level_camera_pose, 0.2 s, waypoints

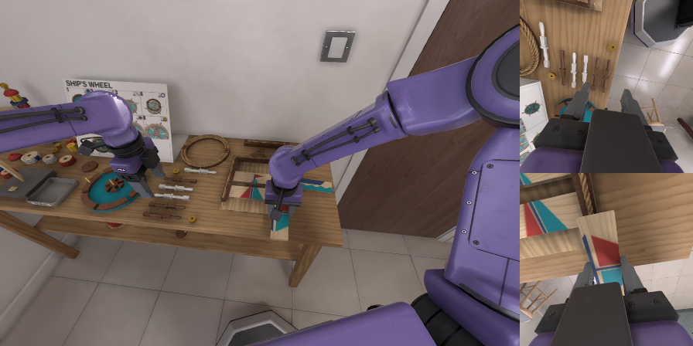R 63 527 308, 0 100 0, 99 0 -10, 49. L -285 413 328, 0 100 1, -11 1 -99, 59. Base. Camera 594, 0 75 66, 100 0 0
R516632327500600500599500490049 L429603332500600501489501401059 B500500500

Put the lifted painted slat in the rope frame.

R511632328500600500599500512039 L424603330500600500489500401059
